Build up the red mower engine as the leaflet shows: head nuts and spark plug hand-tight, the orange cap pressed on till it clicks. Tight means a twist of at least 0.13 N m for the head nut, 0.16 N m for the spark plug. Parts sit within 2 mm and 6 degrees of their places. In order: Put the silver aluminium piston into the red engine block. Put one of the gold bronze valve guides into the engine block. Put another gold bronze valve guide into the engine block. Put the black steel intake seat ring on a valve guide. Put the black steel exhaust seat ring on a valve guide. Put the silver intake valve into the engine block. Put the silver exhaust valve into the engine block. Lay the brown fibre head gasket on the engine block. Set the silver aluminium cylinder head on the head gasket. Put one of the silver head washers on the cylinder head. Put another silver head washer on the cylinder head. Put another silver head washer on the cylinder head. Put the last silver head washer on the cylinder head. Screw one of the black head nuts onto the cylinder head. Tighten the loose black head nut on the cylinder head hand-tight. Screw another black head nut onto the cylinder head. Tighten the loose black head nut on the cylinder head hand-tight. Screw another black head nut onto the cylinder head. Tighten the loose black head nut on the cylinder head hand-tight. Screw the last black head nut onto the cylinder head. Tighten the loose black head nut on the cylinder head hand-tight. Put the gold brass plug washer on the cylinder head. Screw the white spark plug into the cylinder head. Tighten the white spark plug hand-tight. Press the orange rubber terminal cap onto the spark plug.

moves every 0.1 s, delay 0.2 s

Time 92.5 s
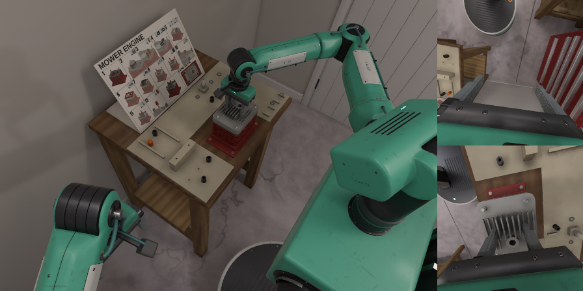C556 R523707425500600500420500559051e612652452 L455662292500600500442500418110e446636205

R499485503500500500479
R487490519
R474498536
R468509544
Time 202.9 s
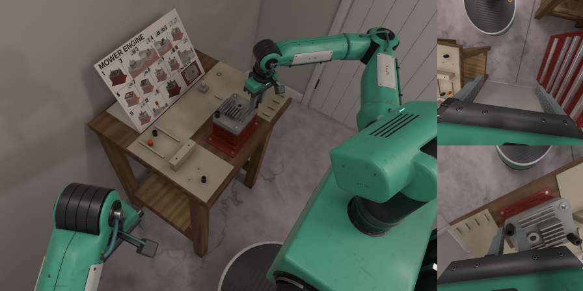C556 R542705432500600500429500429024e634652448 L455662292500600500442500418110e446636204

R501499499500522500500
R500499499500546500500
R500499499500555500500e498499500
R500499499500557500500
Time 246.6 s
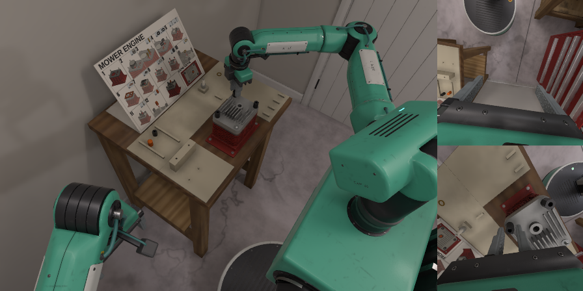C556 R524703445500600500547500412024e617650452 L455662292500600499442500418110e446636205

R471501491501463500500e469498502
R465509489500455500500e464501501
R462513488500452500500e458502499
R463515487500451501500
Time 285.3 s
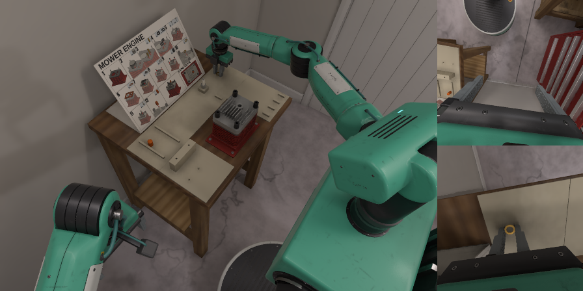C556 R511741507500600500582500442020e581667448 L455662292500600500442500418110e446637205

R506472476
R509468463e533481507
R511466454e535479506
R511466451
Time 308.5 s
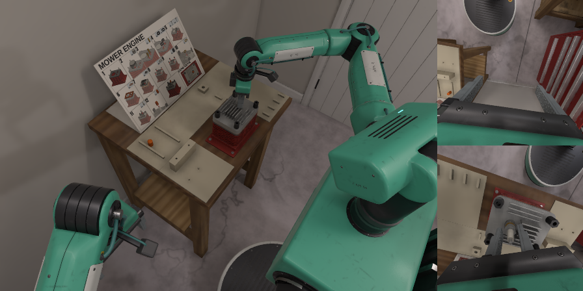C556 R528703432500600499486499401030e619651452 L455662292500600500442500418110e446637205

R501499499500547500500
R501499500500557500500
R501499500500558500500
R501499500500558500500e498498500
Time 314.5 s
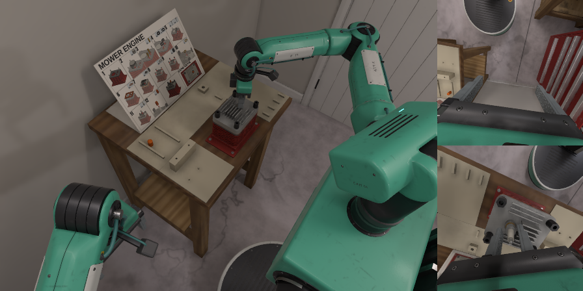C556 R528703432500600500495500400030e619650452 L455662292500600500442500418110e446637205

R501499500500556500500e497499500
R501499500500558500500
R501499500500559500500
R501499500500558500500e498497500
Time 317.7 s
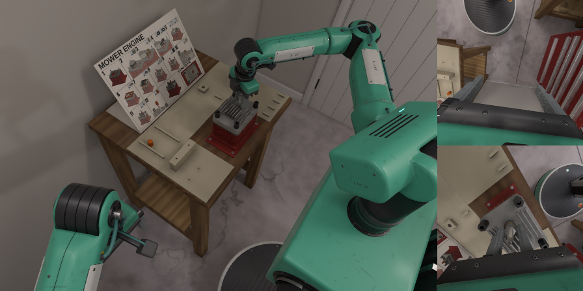C556 R528703432500600500554500416036e619649451 L455662292500600500442500418110e446636205

R501499499500444500500
R501499499500445500500
R501499499500445500500
R500499499500445501500e498499500
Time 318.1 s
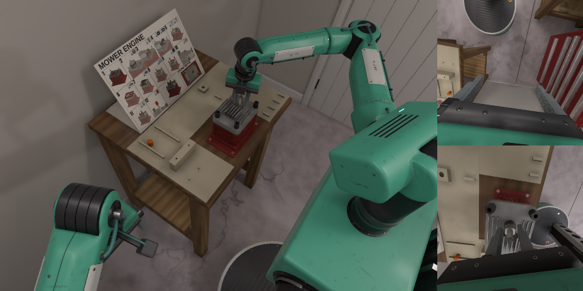C556 R528703432500600500598500480030e619649451 L455662292500600500442500418110e446637205

R501499499500445501500
R501499499501445500500
R501499500501445500500
R500499500500445500500e498498500
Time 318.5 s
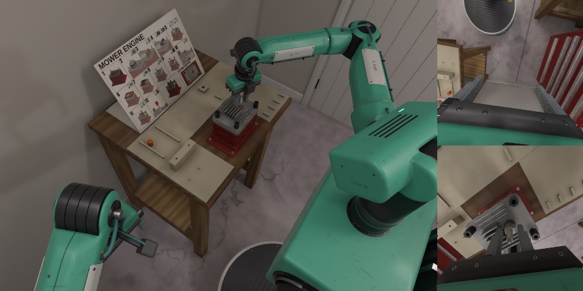C556 R528703432500600499586500552030e619649451 L455662292500600500442500418110e446637205

R501499500500446500500
R501498499500446501500
R501499499500446501500
R501500499500445500500e499501501
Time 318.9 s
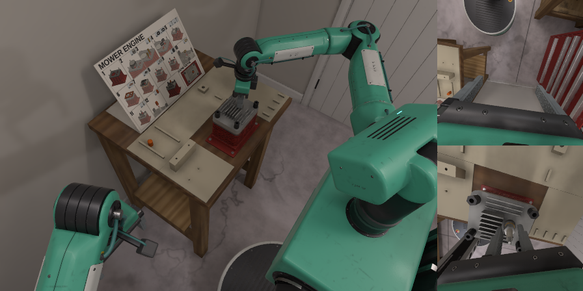C556 R528703432500600500508500600030e619649451 L455662292500600499442500418110e446637205

R501499499500444500500
R501500499500445500500
R501500499500445500500e498500500
R500499500500445500500
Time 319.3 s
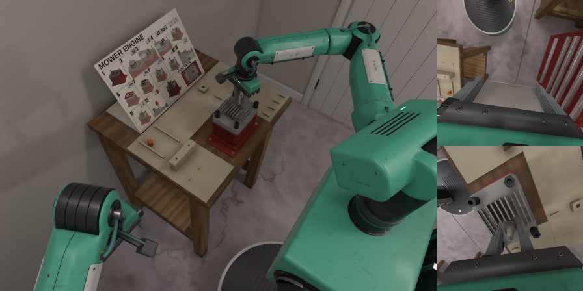C556 R528703431500600500431500572030e619650452 L455662292500600499442500418110e446636205

R500498500501448500500
R501499499500469500500
R501499499500494500470
R501499500500521500500
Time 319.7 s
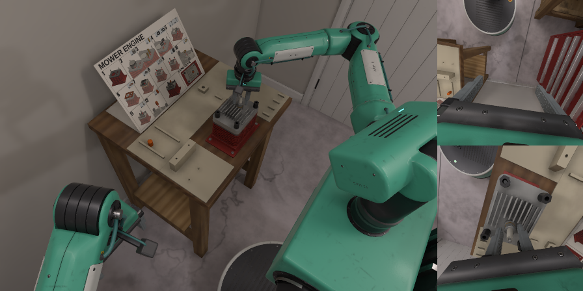C556 R528703432500600500400500509030e619650452 L455662292500600500442500418110e446637205

R501499499500542500500e498498500
R501499499500551500500
R501499499500552500500
R501499499500553500500e498497500
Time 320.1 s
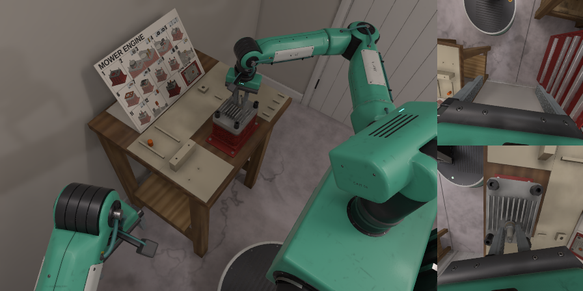C556 R528703432500600500409500541022e619650452 L455662292500600500442500418110e446637205

R501499500500553500500
R501500500500552500500
R501500500500552500500
R501500500500553500500
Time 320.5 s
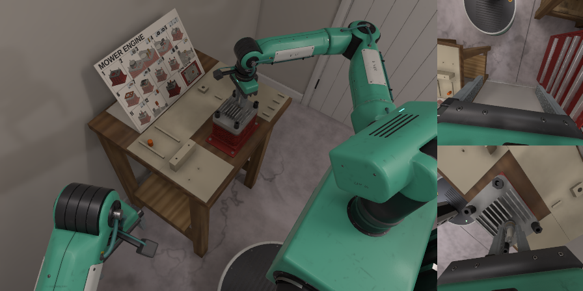C556 R528703431500600500467500594022e619649452 L455662292500600500442500418110e446636205

R501500500500551500500e498498500
R501499500500542500500
R501499500500532500500
R501499500500528500500
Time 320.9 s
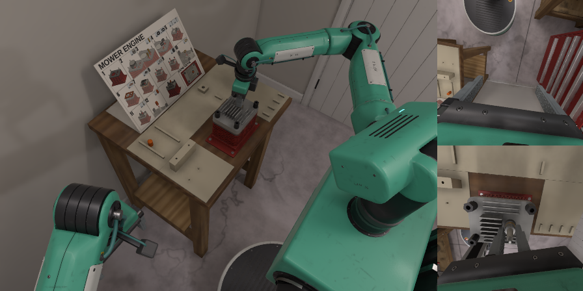C556 R528703431500600500542500591022e619649451 L455662292500600500442500418110e446637205

R501499500500527500500
R501499500500528500500
R501499500500528500500e498496500
R501499500500527500500
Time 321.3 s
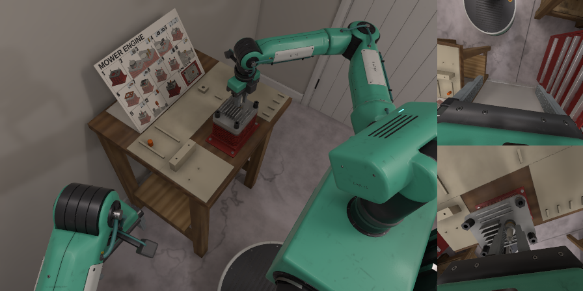C556 R528703431500600500573500568022e619650452 L455662292500600500442500418110e446637205

R501499500500526500500
R501499500500499500500
hold
hold
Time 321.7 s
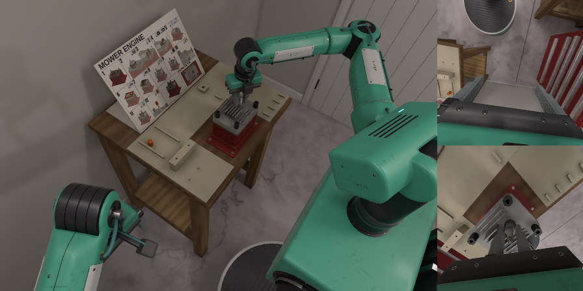C556 R528703431500600500594500533022e619649451 L455662292500600500442500418110e446637205

hold
hold
R501499499500506500500
R501499499500513500500
R501499499500517500500
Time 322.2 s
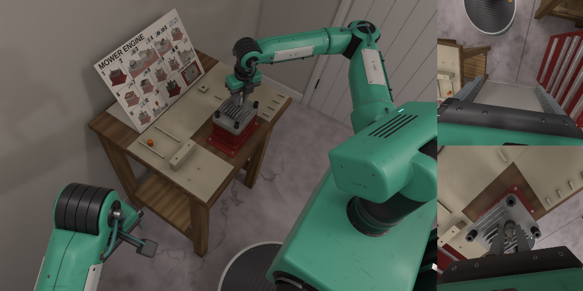C556 R527703432500600500591500542022e619649451 L455662292500600500442500418110e446637205

R501499499500517500500
R501499499500511500500
R501500500500504500515
R501500500500501500508
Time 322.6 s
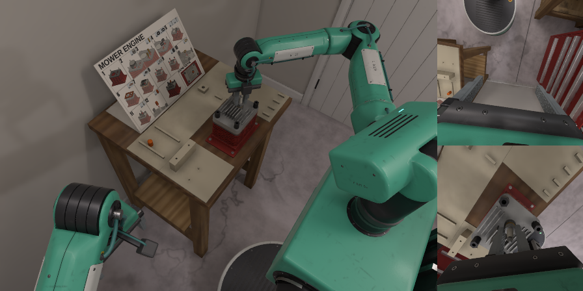C556 R528703431500600500598500521022e619649452 L455662292500600500442500418110e446637205

R501499499
hold
hold
hold
hold
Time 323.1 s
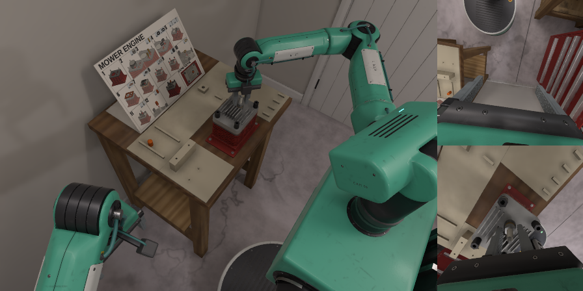C556 R528703431500600500598500519030e619649452 L455662292500600500442500418110e446637205

hold
R501492500
R501484499
R501473499e499490500
R497466498500500500504e493486500
R479478494e475489502
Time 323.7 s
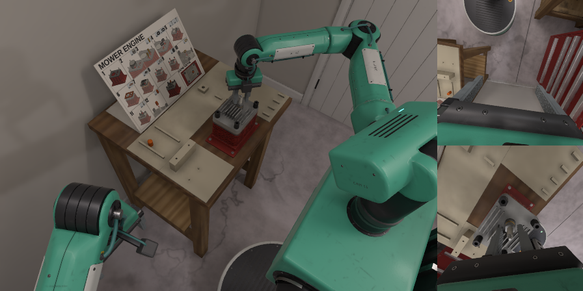C556 R528700431500600500598500519030e619648451 L455662292500600500442500418110e446637205

R460497489500499500497e456495503
R449512487e445499501
R447521486500499500500
R449524486
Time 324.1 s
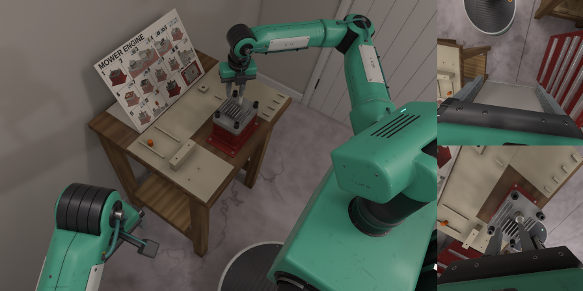C556 R521691430500600500598500519033e608644452 L455662292500600500442500418110e446636205

R450524486501498501500
R450526486
R450526487500499501500
R449527487500499501500
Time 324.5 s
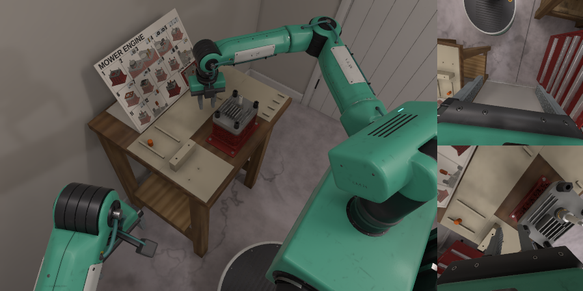C556 R498700424501600500598499521031e584646450 L455662292500600499442500418110e446636205

R450527487500499501500
R450527487500499501500
R451527487501498501500
R452527487
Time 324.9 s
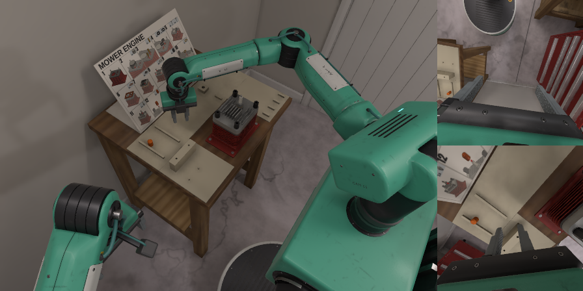C556 R472713417501600500597499523031e562652442 L455662292500600500442500418110e446636205

R454526488500499501500
R467523492500499501500
R482518496
R494510499
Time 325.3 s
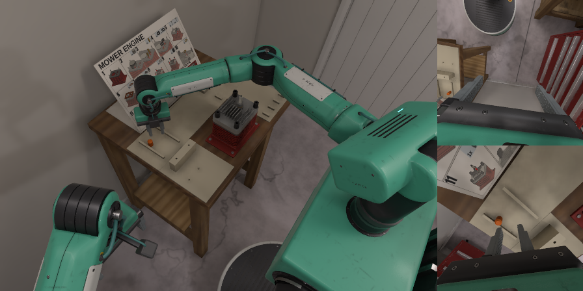C556 R451725411501600500597499525031e542659429 L455662292500600500442500418110e446636205

hold
R501500501
hold
hold
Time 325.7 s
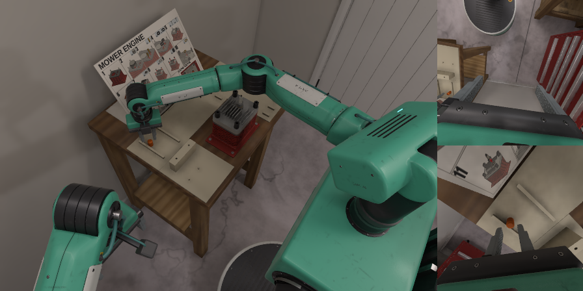C556 R446730410500600500597500526031e537662424 L455662292500600500442500418110e446636205

hold
hold
R503498501
hold
